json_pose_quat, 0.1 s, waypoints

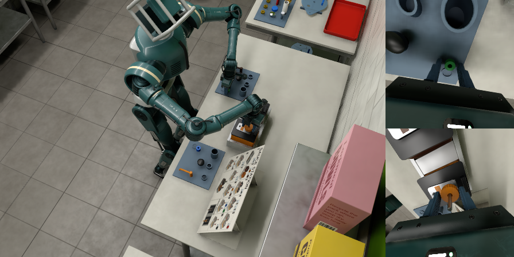R 523 -82 162, 0 0 -100, 99 -17 0, 45. L 314 195 22, 0 -1 -100, 0 -100 1, 38. Base. Camera 664 -1018 1679, -22 46 -86, 91 41 -2
{"right": {"position": [0.523, -0.082, 0.162], "rotation": [0.000, -0.764, -0.645, 0.002], "gripper": 0.045}, "left": {"position": [0.314, 0.195, 0.022], "rotation": [0.003, 1.000, -0.002, -0.001], "gripper": 0.038}, "base": [0.000, 0.000, 0.000]}

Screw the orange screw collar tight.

{"right": {"position": [0.524, -0.082, 0.163], "rotation": [0.001, -0.768, -0.640, 0.001], "gripper": 0.040}}
